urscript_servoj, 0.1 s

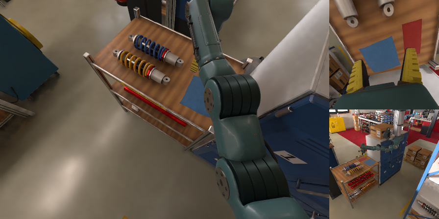R joints 52 59 28 7 0 -95 -50, 312 -498 1013, 0 0 -100, -4 -100 0, 92. Torso joints 354. Base. Camera 228 -48 1525, 18 -31 -93, -86 -51 0
servoj([0.9078, 1.0303, 0.4927, 0.1275, -0.0011, -1.6502, -0.8649])
rq_move(0)
set_torso([0.354])
set_base([0.000, 0.000, 0.0000])

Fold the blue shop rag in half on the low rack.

servoj([0.9078, 1.0283, 0.4974, 0.1288, -0.0011, -1.6538, -0.8649])
set_torso([0.348])
set_base([0.000, 0.000, 0.0001])
